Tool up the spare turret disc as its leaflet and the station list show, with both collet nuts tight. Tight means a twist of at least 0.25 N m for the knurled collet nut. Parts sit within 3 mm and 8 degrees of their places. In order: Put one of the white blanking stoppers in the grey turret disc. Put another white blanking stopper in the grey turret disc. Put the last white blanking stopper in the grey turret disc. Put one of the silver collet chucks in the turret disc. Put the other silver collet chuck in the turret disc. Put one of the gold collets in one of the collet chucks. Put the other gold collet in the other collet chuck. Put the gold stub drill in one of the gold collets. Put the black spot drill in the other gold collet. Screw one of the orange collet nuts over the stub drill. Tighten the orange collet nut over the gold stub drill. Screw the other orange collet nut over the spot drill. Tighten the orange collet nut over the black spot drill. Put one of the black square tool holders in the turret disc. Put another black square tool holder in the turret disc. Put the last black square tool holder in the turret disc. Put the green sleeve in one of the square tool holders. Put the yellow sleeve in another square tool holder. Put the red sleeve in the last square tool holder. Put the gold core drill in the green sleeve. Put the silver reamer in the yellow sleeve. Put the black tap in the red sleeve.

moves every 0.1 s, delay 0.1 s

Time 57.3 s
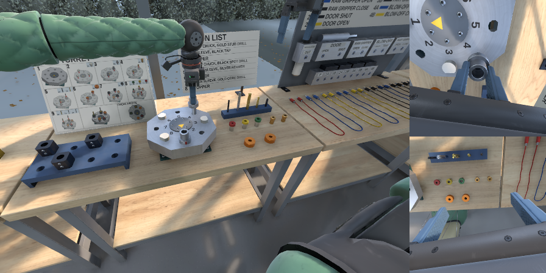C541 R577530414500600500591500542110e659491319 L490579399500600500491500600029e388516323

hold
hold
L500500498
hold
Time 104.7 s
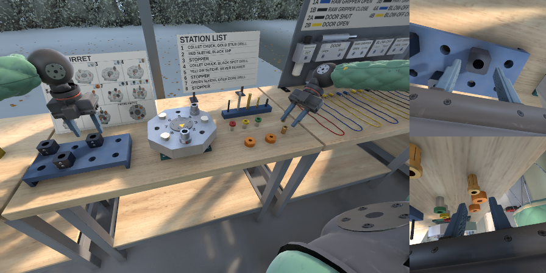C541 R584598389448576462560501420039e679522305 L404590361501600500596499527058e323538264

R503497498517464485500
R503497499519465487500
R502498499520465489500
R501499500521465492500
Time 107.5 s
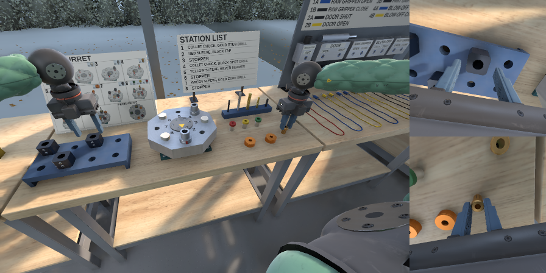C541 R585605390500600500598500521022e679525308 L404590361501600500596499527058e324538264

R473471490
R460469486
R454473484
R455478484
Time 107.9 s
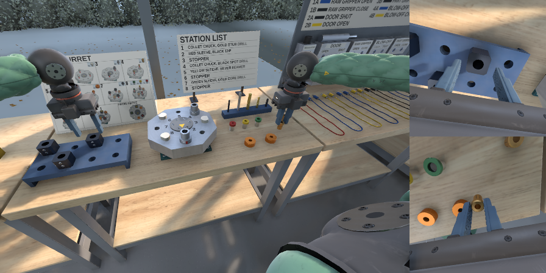C541 R576596387500600500598500521022e678533313 L404590361501600500596499527058e324538264

R458481485
R460482486
R457483485
R455483484
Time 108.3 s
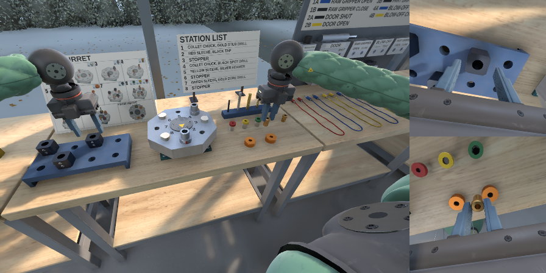C541 R558588381500600500598500520022e670563330 L404590361501600500596499527058e324538263

R456485485e450541550
R460486486e460514541
R463487486e469498534
R461487485e466493535
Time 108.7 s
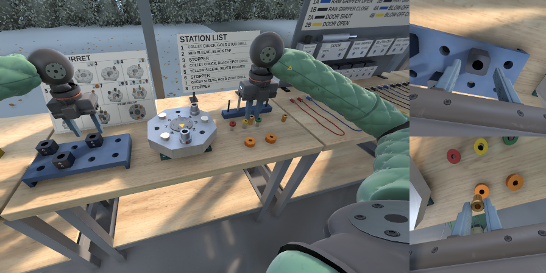C541 R542582375500600500598500521022e652580349 L404590361501600500596499527058e324538263

R457487485e462492537
R453486484e456492539
R449485482e450491540
R445486481e445489540
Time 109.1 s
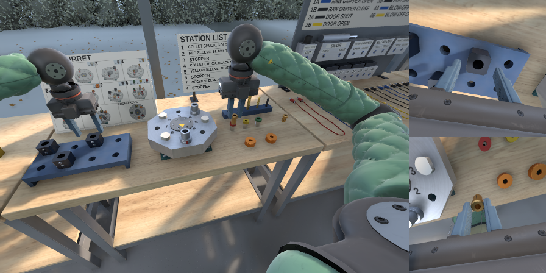C541 R525577369500600500598499521022e637576363 L405590361501600500596499527058e324538263

R442487480e441483539
R442489480e447471534
R446492481e455460527
R453496483e463459520
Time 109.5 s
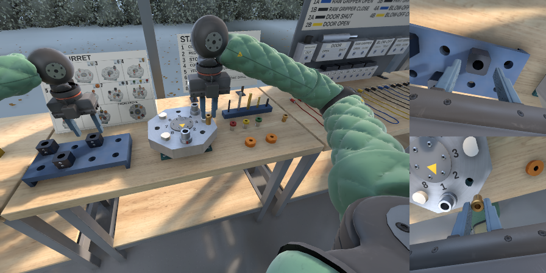C541 R502573362501600500598499521022e615567379 L405590361501600500596499527058e324537263

R466502488e476469512
R479506492e487480506
R492504497e496491502
Re499501500
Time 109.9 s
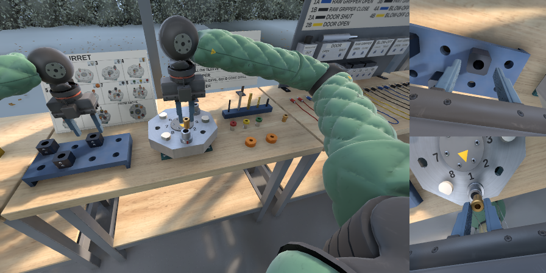C541 R487574357501600500598499521022e605553384 L405590361501600500596499527058e325537263

hold
hold
hold
hold
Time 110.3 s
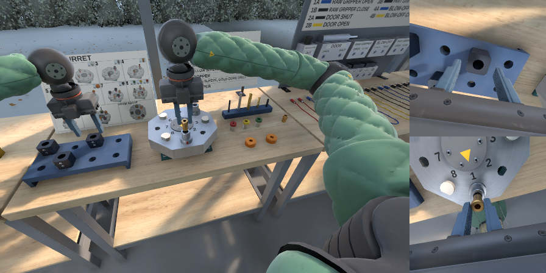C541 R487575357500600500598500521022e604552384 L405590361501600500596499527058e324538263

R500499498
R500500498e501495500 Le501503503
R500502499e503492499
R501502499e503490498
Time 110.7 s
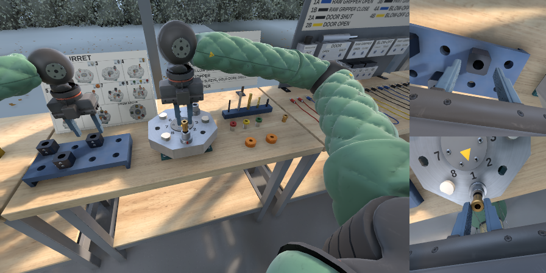C541 R487575356500600500598500521022e605551384 L405590361501600500596499527058e324537263

R500503499e502497500
R500504499e500501500
R500504499e500505501
R501507499e499508500 Le501505503
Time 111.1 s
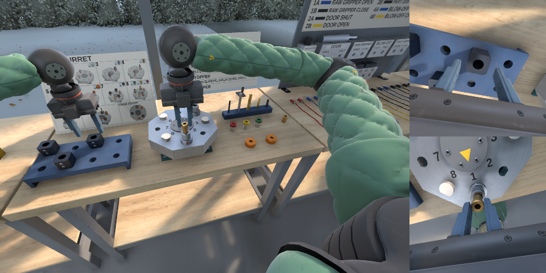C541 R487578356500600500598500521022e606548384 L405590361501600500596499527058e324537263

R500503499
R500505499
R500502499
R500505498
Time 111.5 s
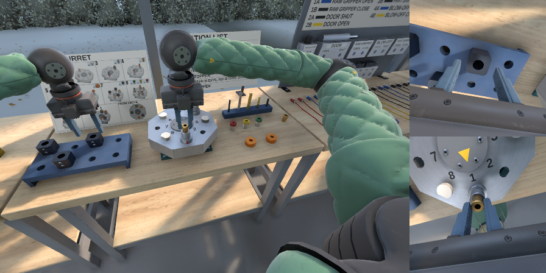C541 R487579356500600500598500521022e606549384 L405590361501600500596499527058e324537263

R500505499
R500504499
R500504499
R500504499
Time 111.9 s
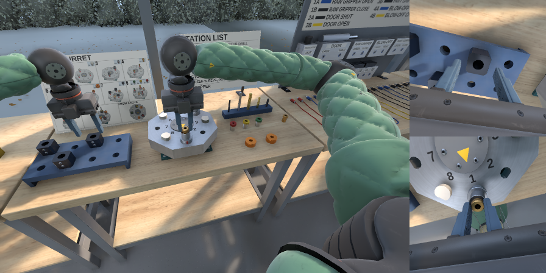C541 R487582356500600500598500521022e607551384 L405590361501600500596499527058e324537263

R500502499
hold
hold
R500499499501500500510
hold
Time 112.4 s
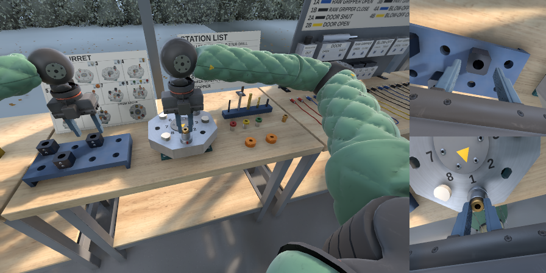C541 R487583357500600500598500521022e607552384 L405590361501600500596499527058e324537263

R500498499
R500497499
R500492498
R503487500500500500507
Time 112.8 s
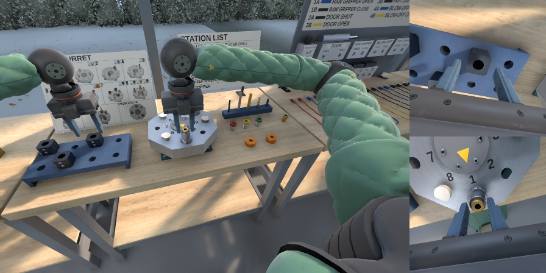C541 R487583357500600501598500521032e606551384 L405590361501600500596499527058e324537263

R517481507
R533479516
R546485522e550497476
R552494524
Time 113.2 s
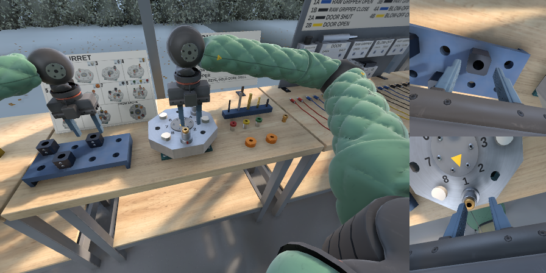C541 R493576360500600501598500521039e614549380 L405590361501600500596499527058e325537263

R554501525
R553503526
R553506526
R552507526e545503463
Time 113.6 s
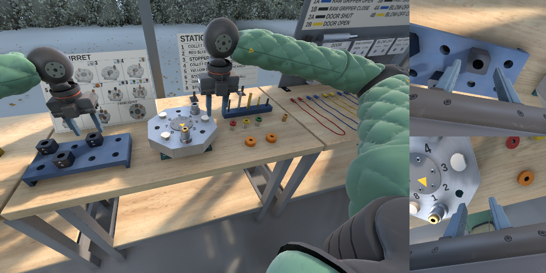C541 R514575371500600501598500521039e637550367 L405589361501600500596499527058e324537263

R553508525
R554508525
R553510525
R551510526500500500500
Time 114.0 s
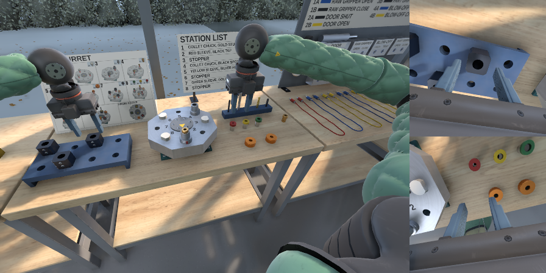C541 R536580382500600500598500521039e655551350 L405590361501600500596499527058e324537263

R551511525
R552511525
R551512524
R551513525
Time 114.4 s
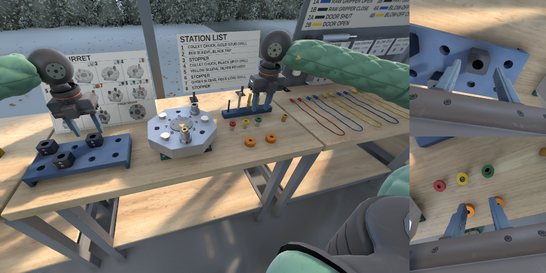C541 R557585393499600500598501521039e667552335 L404590361501600500596499527058e324537263

R551515525
R550515524
R547516523
R542516520
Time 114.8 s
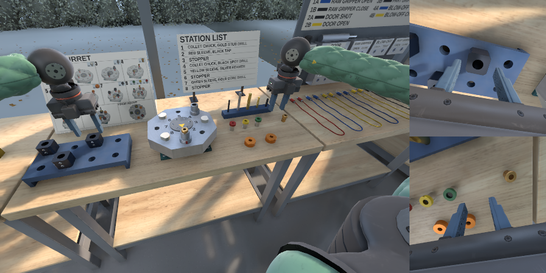C541 R578592404499600500598501521039e675551323 L404590361501600500596499527058e324537263

R533516515
R520513509
R509507504
hold
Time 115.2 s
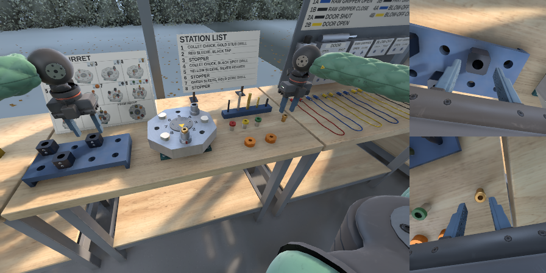C541 R592599411499600500598501521039e677550317 L404590361501600500596499527058e323537263

R500498499
hold
R500499499
R499505499
R499510499
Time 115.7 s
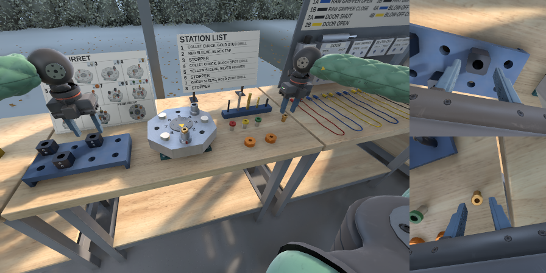C541 R593599411500600500598500521039e678550317 L404590361501600500596499527058e323537263

R499512499
R499509499
R499505499
R500501499
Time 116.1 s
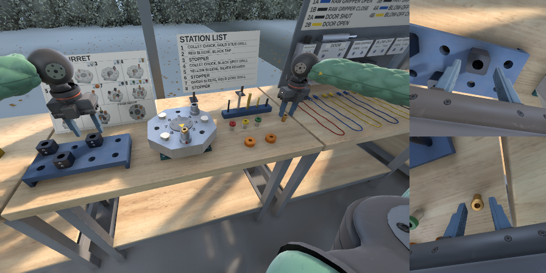C541 R593604411500600500598500521039e678550317 L404590361501600500596499527058e323537263

hold
hold
R499498499500500500461
hold
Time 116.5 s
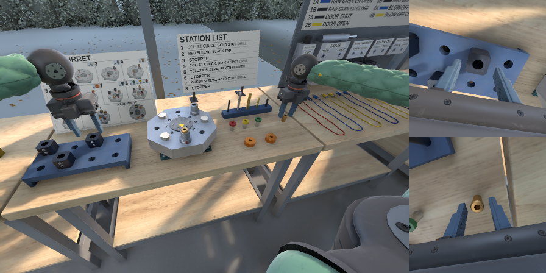C541 R593605411500600500598500521039e678550317 L404590361501600500596499527058e323537263

hold
R500499498
hold
hold
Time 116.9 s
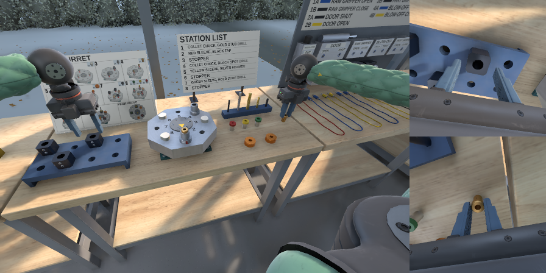C541 R593605411500600500598500521022e678550317 L404590361501600500596499527058e323537263

hold
R500496499
R498492499
R486481498
R472472496
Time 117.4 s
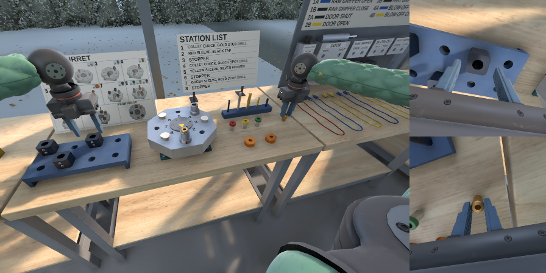C541 R592604411500600500598500521022e678550317 L404590361501600500596499527058e323537263

R458468494
R450470493
R445473493e475504542 Le502502504
R444476493e472502543
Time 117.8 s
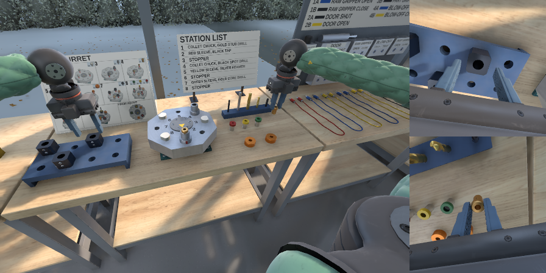C541 R575592409500600500598500521022e673552327 L404590361501600500596499527058e323537263

R442476492e469501545
R441478491e466502546
R445480492e465501543
R443481492
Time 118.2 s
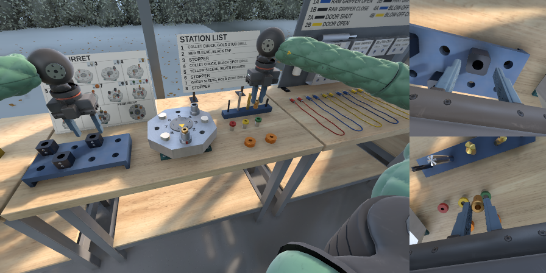C541 R552584406500600500598500521022e662552342 L404590361501600500596499527058e324537263

R443482493
R443483492
R442484492
R442485492e451497540
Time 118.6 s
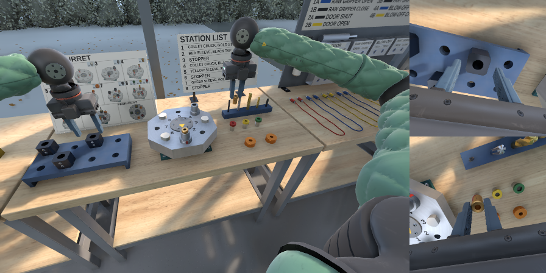C541 R529577403500600500598500521022e646552359 L405590361501600500596499527058e324537263

R442486492e450495537 Le502500504
R441487492e448496535
R445493492e448498531
R450496493 Le501506504
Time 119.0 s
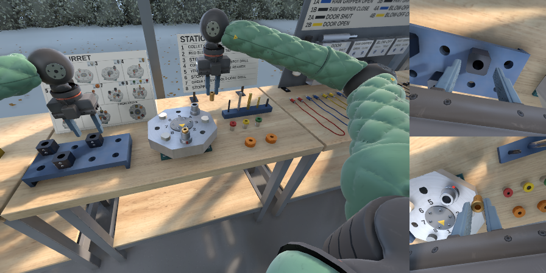C541 R506572400500600500598500521022e627550373 L405590361501600500596499527058e324537263

R462503494
R476507496
R490505498
hold
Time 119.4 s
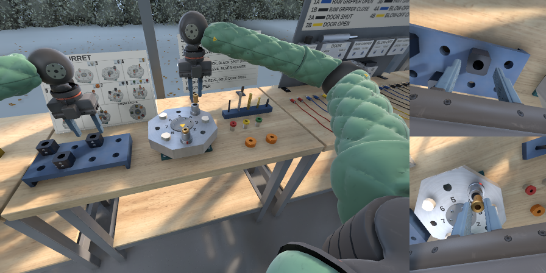C541 R492575399500600500598500521022e614550380 L405590360501600500596499527058e325538263

R501499499500500500500
hold
hold
hold
hold
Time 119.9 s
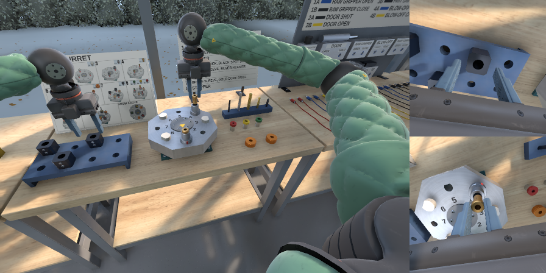C541 R492575399500600500598500521022e613551381 L405590360501600500596499527058e324538263

R500499498
R500501498501500500500
R499503498
R499504499
R500504499
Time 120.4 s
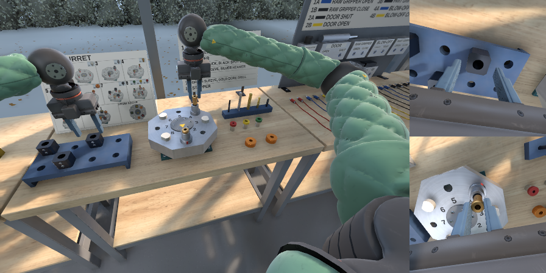C541 R492576399500600501598500521022e613551381 L405590360501600500596499527058e324538263

R500504499
R500504498
R500504498
R500504499
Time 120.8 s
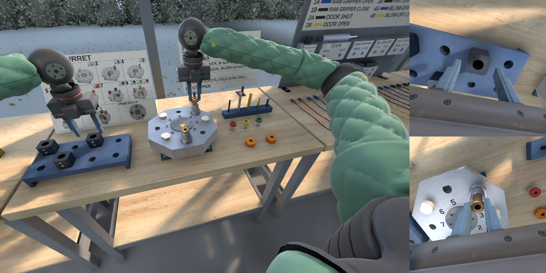C541 R492578399500600501598500521022e613552380 L405590360501600500596499527058e324538263

R500504499
R500504499
R500504498
R500504498
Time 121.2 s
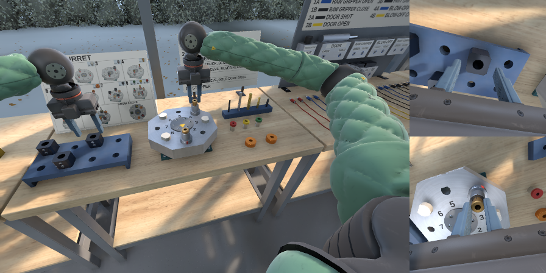C541 R492581399500600501598500521022e614553380 L405590360501600500596499527058e324538263

R500504498
R500504499
R500502499
hold
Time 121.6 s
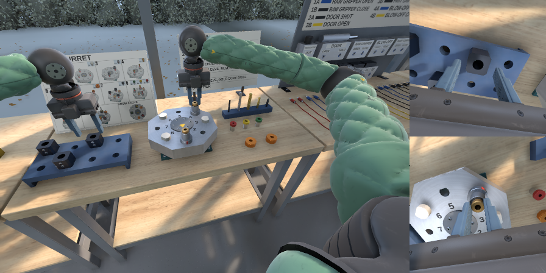C541 R492583399500600501598500521022e614554380 L405590360501600500596499527058e324538263

R500500498
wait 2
R500499498500500500510
hold
R500498499
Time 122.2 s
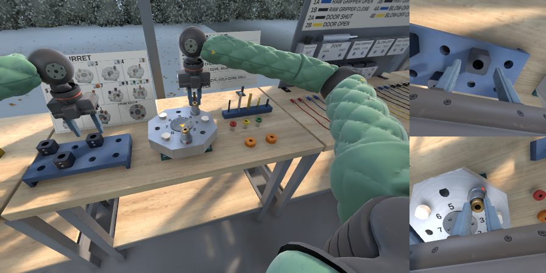C541 R492583399500600501598500521028e614554380 L405590360501600500596499527058e324538263

R500496499
R500492499
R502487500500500500494
R516479506
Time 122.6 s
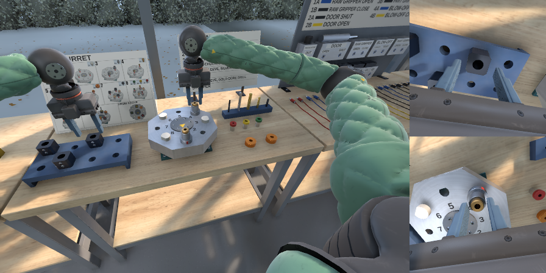C541 R492582399500600501598500521032e614554380 L405590360501600500596499527058e324538263

R532474512
R546477518500500500500e530492484 Le501503503
R552486520e533496481
R555493522e536500478
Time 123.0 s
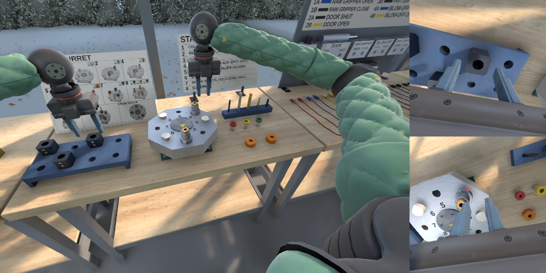C541 R503574403500600501598500521026e622551376 L405590360501600500596499527058e324537263

R555496523e533502478
R553499522e531502478
R554501522
R554503522
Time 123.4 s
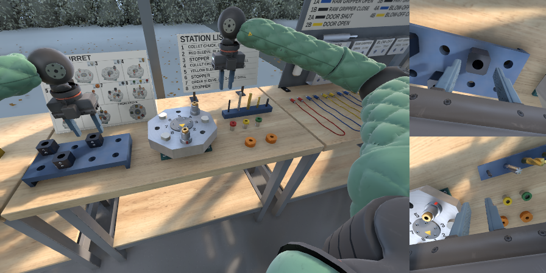C541 R525573413499600501598500521026e638550366 L405590361501600500596499527058e324537263

R555506522
R553509521
R552512521
R548516519500500499500
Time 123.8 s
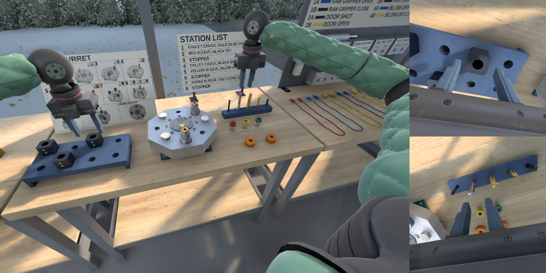C541 R547576423499600500598501521026e650552355 L405590361501600500596499527058e324538263

R541520516
R527520511
R515518505
R506510501
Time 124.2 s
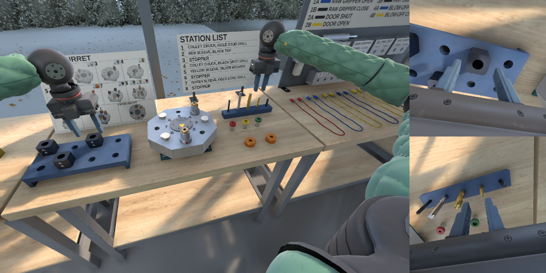C541 R564584430500600500598500521026e657554348 L404590361501600500596499527058e324538263

hold
R499499499500500500500
R499498499
R499499499
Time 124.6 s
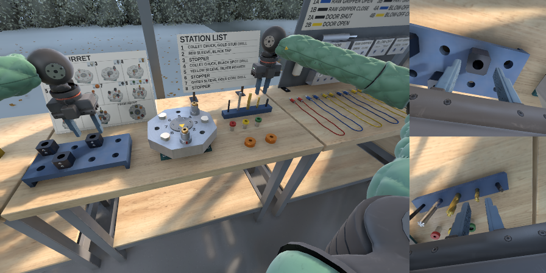C541 R566587431500600500598500521026e658554347 L404590361501600500596499527058e324538263

R499504499
R499511499e497500504
R500520499
R500524499
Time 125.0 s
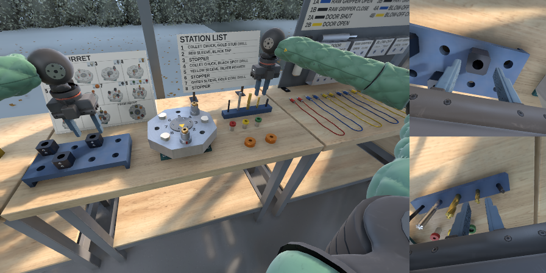C541 R565590431500600500598500521026e658554347 L404590361501600500596499527058e324538263

R500522499
R499516499
R499508498
R499503498
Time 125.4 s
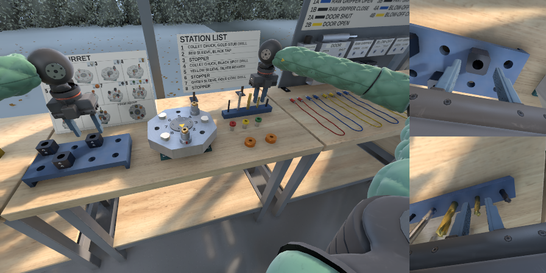C541 R565599431500600500598500521026e659555346 L404590361501600500596499527058e324538263

hold
R500498499
R500498499500500500474
hold
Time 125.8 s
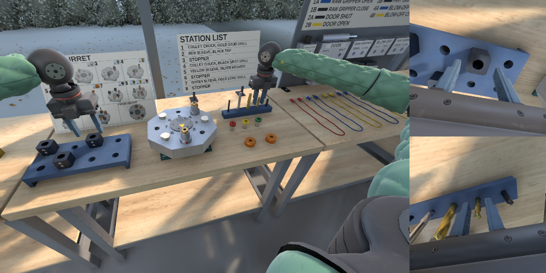C541 R565600431500600500598500521026e659556346 L404590361501600500596499527058e324538263

hold
hold
hold
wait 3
R500484499
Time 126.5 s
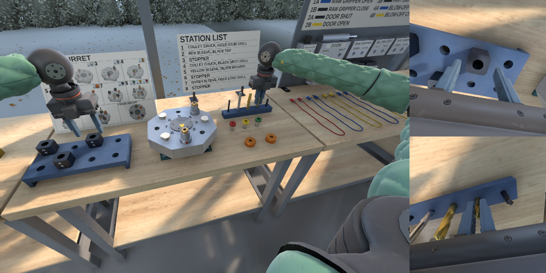C541 R565600431500600500598500521009e659556346 L404590361501600500596499527058e324538263

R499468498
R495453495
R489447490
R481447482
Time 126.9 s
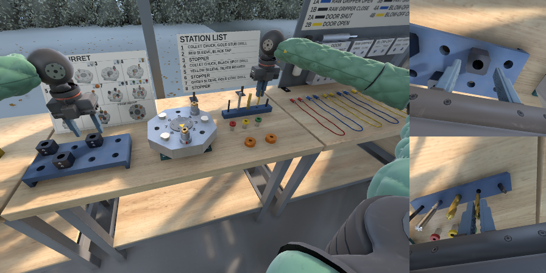C541 R564587430500600500598500521009e658554346 L404590361501600500596499527058e324538263

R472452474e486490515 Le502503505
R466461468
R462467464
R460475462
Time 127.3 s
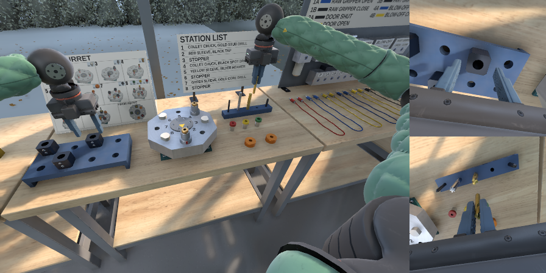C541 R553569419500600500598500521009e654550351 L404590361501600500596499527058e324538263

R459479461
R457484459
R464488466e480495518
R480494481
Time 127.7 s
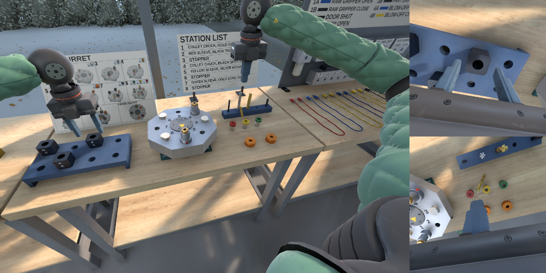C541 R536562404500600500598500521000e648548358 L405590361501600500596499527058e324538263

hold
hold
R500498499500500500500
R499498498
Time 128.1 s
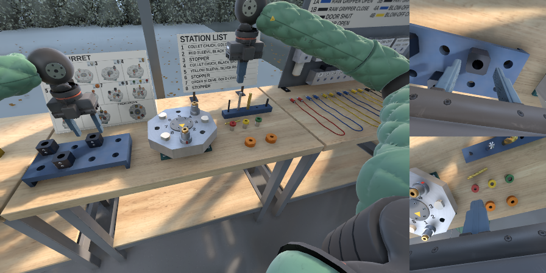C541 R534561401500600500598500521000e645547359 L405589361501600500596499527058e324538263

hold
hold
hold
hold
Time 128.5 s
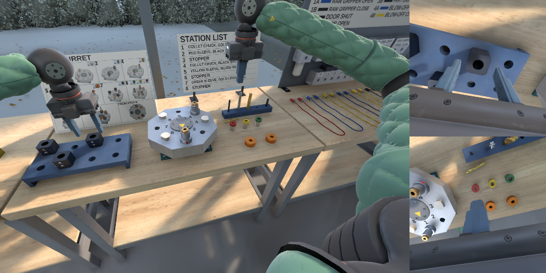C541 R534561401500600500598500521000e645547360 L405590361501600500596499527058e324538263

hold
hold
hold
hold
